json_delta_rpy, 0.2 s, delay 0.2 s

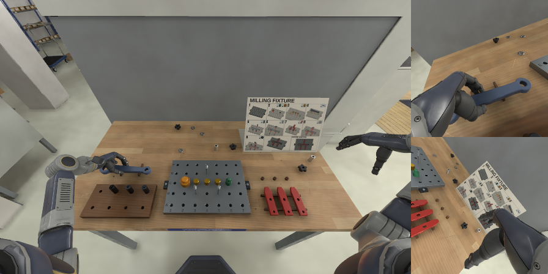R 432 -538 1094, 0 0 -100, 90 43 0, 96, tips 15 -12 123, 21 106 124, 4 106 125, -13 107 122, -28 104 102. L 512 394 907, 0 -37 -93, -100 0 0, 24, tips 12 -25 124, 24 -63 125, 6 -65 125, -10 -42 57, -22 -41 52. Base. Head 0 46. Camera 118 1 1531, 69 0 -72, 0 -100 0

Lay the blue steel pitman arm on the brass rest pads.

{"right": {"position": {"x": 0.4, "y": -0.6, "z": -0.5}}, "left": {"position": {"x": -10.2, "y": -47.8, "z": 8.2}, "grip": 0.09}}
